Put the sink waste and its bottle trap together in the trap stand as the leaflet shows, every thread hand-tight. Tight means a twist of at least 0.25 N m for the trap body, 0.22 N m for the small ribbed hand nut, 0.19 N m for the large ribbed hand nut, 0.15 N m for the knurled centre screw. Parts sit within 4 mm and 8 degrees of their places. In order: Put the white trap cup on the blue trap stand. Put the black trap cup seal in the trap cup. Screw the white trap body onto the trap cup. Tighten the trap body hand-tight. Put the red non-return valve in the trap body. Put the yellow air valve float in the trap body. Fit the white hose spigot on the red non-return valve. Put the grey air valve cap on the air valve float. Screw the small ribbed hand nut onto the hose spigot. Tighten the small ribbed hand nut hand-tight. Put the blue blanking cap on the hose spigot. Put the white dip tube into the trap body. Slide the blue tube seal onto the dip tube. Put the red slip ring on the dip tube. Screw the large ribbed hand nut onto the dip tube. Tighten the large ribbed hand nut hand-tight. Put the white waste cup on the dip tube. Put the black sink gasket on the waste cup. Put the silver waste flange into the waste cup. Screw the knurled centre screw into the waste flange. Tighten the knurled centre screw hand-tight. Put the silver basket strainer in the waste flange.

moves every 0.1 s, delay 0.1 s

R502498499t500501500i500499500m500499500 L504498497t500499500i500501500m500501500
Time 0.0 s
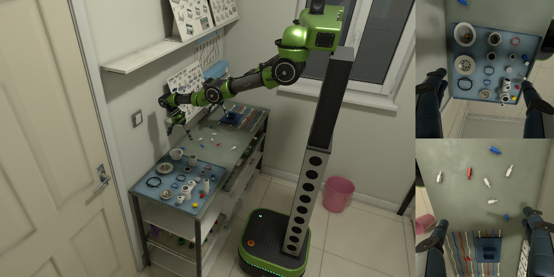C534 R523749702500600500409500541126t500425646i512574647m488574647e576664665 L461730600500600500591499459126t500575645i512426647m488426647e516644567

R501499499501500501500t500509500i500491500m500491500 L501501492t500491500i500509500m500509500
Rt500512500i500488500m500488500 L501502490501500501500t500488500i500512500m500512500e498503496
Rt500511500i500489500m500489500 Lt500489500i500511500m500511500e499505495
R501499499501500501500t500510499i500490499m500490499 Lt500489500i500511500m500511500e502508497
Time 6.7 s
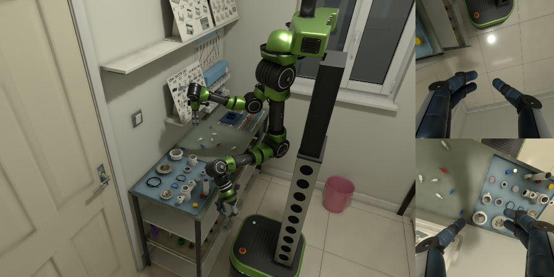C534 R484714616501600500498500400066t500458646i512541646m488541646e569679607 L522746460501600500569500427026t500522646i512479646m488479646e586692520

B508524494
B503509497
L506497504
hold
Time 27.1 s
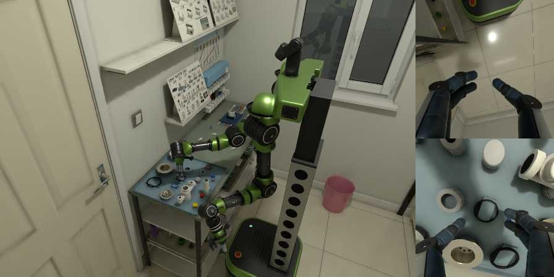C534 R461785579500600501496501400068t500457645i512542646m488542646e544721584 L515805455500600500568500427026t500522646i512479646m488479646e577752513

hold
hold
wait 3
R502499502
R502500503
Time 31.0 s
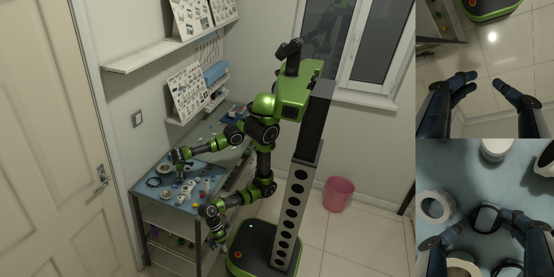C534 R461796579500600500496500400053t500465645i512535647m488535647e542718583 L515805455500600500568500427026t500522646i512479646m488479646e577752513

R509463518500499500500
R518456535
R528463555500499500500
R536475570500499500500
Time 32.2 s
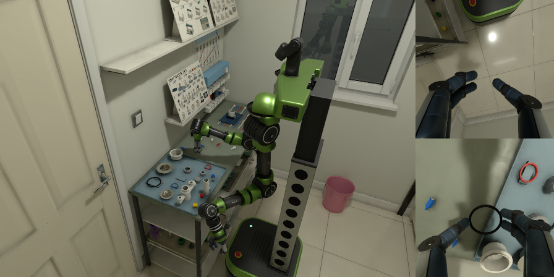C534 R487779633499600499496499400053t500465645i512535647m488535647e570743607 L515805455500600500568500427026t500522646i512479646m488479646e577752513

R543494585501504500500
R542494585501504500500
R542494585501504500500
R542494584
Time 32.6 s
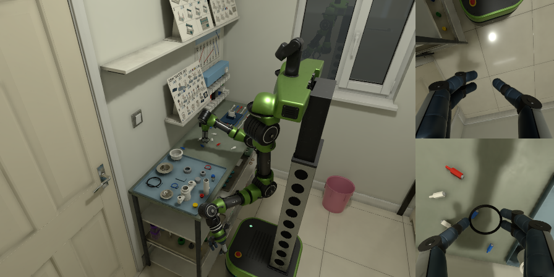C534 R502777663499600499491499400053t500465645i512535647m488535647e577746615 L515805456500600500568500427026t500522646i512479646m488479646e577752513

R542494584501503500500
R542494585501503500500
R543494585
R543494585
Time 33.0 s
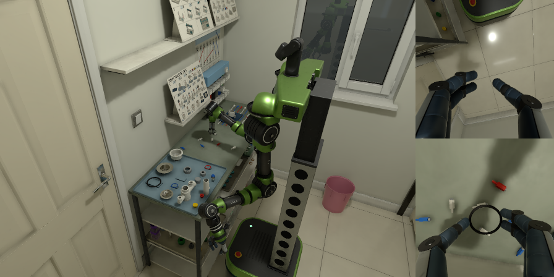C534 R515776690499600499488499401053t500465645i512535647m488535647e580745624 L515805456500600500568500427026t500522646i512479646m488479646e577752513

R543493584501501500500
R542494584
R542493584501500500500
R542493584501499500500
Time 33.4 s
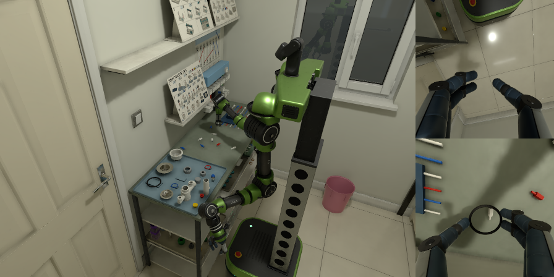C534 R528774716499600499487499401053t500465645i512535647m488535647e581742635 L515805456500600500568500427026t500522646i512479646m488479646e577752513

R542493584501498500500
R542493584501497500500
R542493584501496500500
R542493584501495501500
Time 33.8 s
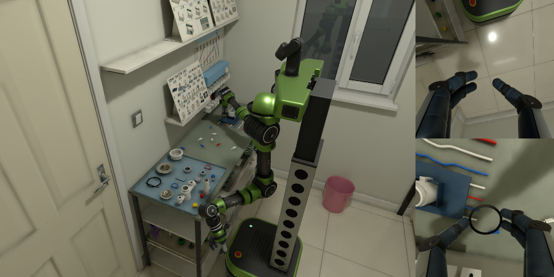C534 R541772743500600499489499401053t500465645i512535647m488535647e582734651 L515805456500600500568500427026t500522646i512479646m488479646e577752513

R541495583501495501500
R539499577501495501500
R529508557501496500500
R518516534
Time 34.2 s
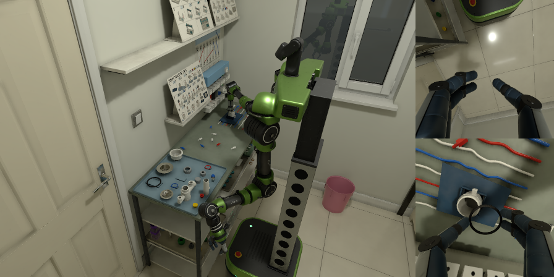C534 R553772769499600498495498400053t500465645i512535647m488535647e584719670 L515805456500600500568500427026t500522646i512479646m488479646e577752513

R508515515
hold
hold
hold
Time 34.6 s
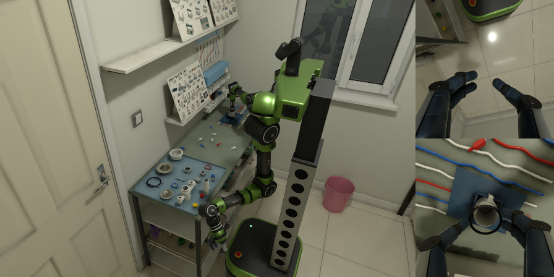C534 R557776775500600499496499400053t500465645i512535647m488535647e585709677 L515805456500600500568500427026t500522646i512479646m488479646e577752513

hold
hold
hold
R500499498
R499498497
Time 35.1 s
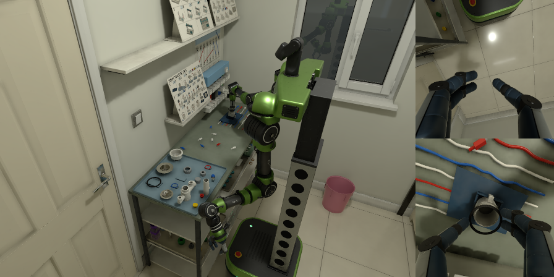C534 R557776775500600499496499400053t500465645i512535647m488535647e585709677 L515805456500600500568500427026t500522646i512479646m488479646e577752513

hold
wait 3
R500499498
R501501498
R501502498501499499500
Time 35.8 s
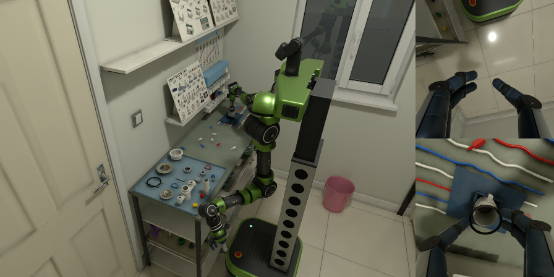C534 R556776775500600499496499400053t500465645i512535647m488535647e585710677 L515805456500600500568500427026t500522646i512479646m488479646e577752513

R501503498
R500503498
R500504498501500499500
R500505498
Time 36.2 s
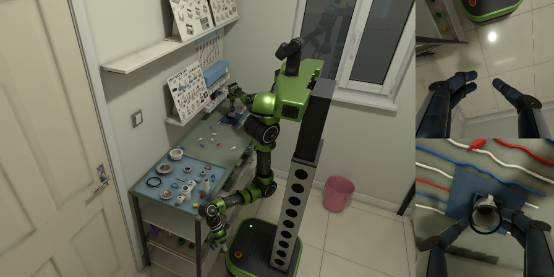C534 R556778775500600500497500400053t500465645i512535647m488535647e585710676 L515805456500600500568500427026t500522646i512479646m488479646e577752513

R501506498
R501506498
R501505499
R501505499
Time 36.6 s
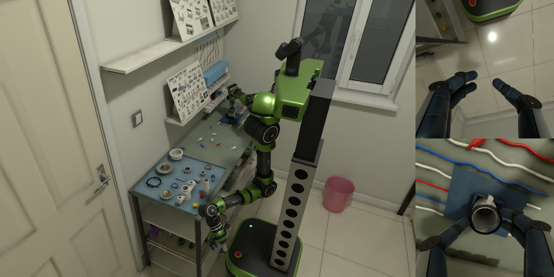C534 R556780775501600500497500400053t500465645i512535647m488535647e585710676 L515805456500600500568500427026t500522646i512479646m488479646e577752513

R501505499
R501506498
R500506499
R500505498
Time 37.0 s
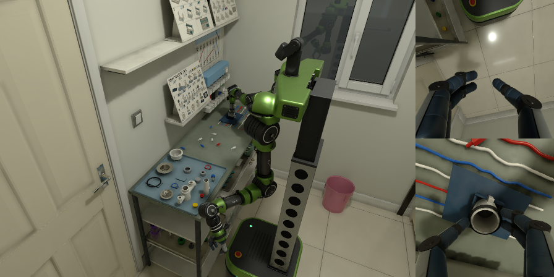C534 R557782775501600501497501400053t500465645i512535647m488535647e585709677 L515805456500600500568500427026t500522646i512479646m488479646e577752513

hold
hold
hold
Rt500504500i500497500m500497500
Rt500501500i500499500m500499500
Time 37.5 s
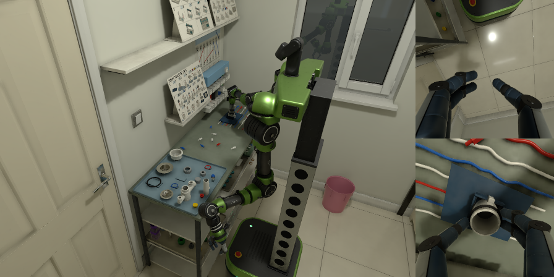C534 R556783775501600501497501400053t500465645i512535647m488535646e584709677 L515805456500600500568500427026t500522646i512479646m488479646e577752513

Rt500499500i500501500m500501500
Rt500498500i500503500m500503500
R501500499t500497500i500504500m500504500
Rt500497500i500504500m500504500
hold
Rt500498500i500501500
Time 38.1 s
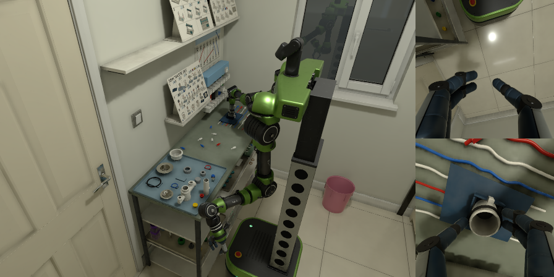C534 R556784775501600500497500400060t500461645i512538647m488538646e584708678 L515805456500600500568499427026t500522646i512479646m488479646e577752513

R500494499
R500484499
R500473498500500501500
R501466498
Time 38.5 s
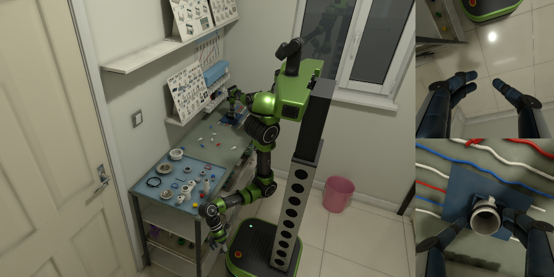C534 R556782775501600501497501400063t500460645i512539647m488539646e585709677 L515805456500600500568500427026t500522646i512479646m488479646e577752513

R501467498499500501500
R501476498
hold
hold
